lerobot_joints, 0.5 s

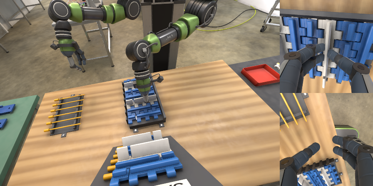R joints 40 -17 126 25 -84 136, 333 -383 190, -9 -1 -100, -99 -13 9, 24, tips 0 -21 145, 12 20 146, -12 20 146. L joints -42 4 87 -28 -77 -117, 417 -38 82, -15 -3 -99, 93 32 -15, 1, tips 0 9 144, 12 -9 146, -12 -9 147. Torso joints 793. Base. Camera 791 58 576, -61 -20 -77, -19 98 -10
{"right_j1.pos": 39.7, "right_j2.pos": -17.0, "right_j3.pos": 125.6, "right_j4.pos": 24.9, "right_j5.pos": -83.9, "right_j6.pos": 135.6, "right_grip.pos": 19, "right_thumb_x.pos": 0.0, "right_thumb_y.pos": -21.1, "right_thumb_z.pos": 145.1, "right_index_x.pos": 11.5, "right_index_y.pos": 19.8, "right_index_z.pos": 146.5, "right_middle_x.pos": -11.5, "right_middle_y.pos": 19.8, "right_middle_z.pos": 146.5, "left_j1.pos": -42.0, "left_j2.pos": 4.5, "left_j3.pos": 86.7, "left_j4.pos": -28.1, "left_j5.pos": -77.3, "left_j6.pos": -116.6, "left_grip.pos": 1, "left_thumb_x.pos": 0.0, "left_thumb_y.pos": 9.3, "left_thumb_z.pos": 144.4, "left_index_x.pos": 11.5, "left_index_y.pos": -9.4, "left_index_z.pos": 146.0, "left_middle_x.pos": -11.5, "left_middle_y.pos": -8.6, "left_middle_z.pos": 146.5, "t1.pos": 793.2, "forward.pos": 0.0, "left.pos": 0.0, "turn_left.pos": 0.0}

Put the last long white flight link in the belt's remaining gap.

{"right_j1.pos": 32.4, "right_j2.pos": -1.7, "right_j3.pos": 103.3, "right_j4.pos": 24.6, "right_j5.pos": -76.5, "right_j6.pos": 134.8, "right_grip.pos": 3, "right_thumb_x.pos": 0.0, "right_thumb_y.pos": -12.8, "right_thumb_z.pos": 143.6, "right_index_x.pos": 11.5, "right_index_y.pos": 12.0, "right_index_z.pos": 145.0, "right_middle_x.pos": -11.5, "right_middle_y.pos": 12.0, "right_middle_z.pos": 145.0, "left_j1.pos": -41.7, "left_j2.pos": 4.1, "left_j3.pos": 88.4, "left_j4.pos": -28.0, "left_j5.pos": -78.7, "left_j6.pos": -117.0, "left_grip.pos": 12, "left_thumb_x.pos": 0.0, "left_thumb_y.pos": 18.4, "left_thumb_z.pos": 144.6, "left_index_x.pos": 11.5, "left_index_y.pos": -17.6, "left_index_z.pos": 146.1, "left_middle_x.pos": -11.5, "left_middle_y.pos": -17.3, "left_middle_z.pos": 146.8, "t1.pos": 793.2, "forward.pos": 0.0, "left.pos": 0.0, "turn_left.pos": 0.0}
